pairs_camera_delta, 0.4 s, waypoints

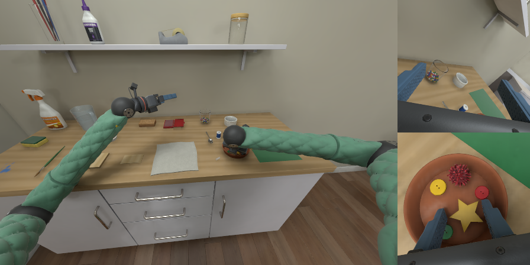R 203 94 710, 30 38 87, 86 29 -42, 54. L -157 -169 665, 68 -35 64, 67 -3 -74, 110. Camera 1409, 0 -83 -56

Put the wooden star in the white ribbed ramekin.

R: position x=+1 y=+1 z=+0 rotation rx=+0.0 ry=-0.1 rz=+0.1 grip=-14 | L: position x=+0 y=+0 z=+1
